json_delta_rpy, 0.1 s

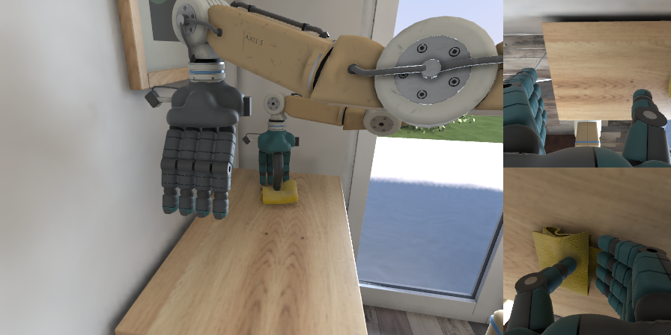R 616 -466 992, -3 14 -99, 25 -96 -14, 35, tips 0 -32 180, 43 28 183, 14 28 183, -14 28 183, -43 28 183. L 681 -7 1196, 0 0 -100, 0 -100 0, 156, tips 0 97 180, 43 -93 183, 14 -93 183, -14 -93 183, -43 -93 183. Camera 506 472 1423, 19 -91 -38, -98 -20 0

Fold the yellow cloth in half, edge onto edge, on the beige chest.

{"right": {"position": {"x": -0.1, "y": -0.1, "z": -4.0}}}
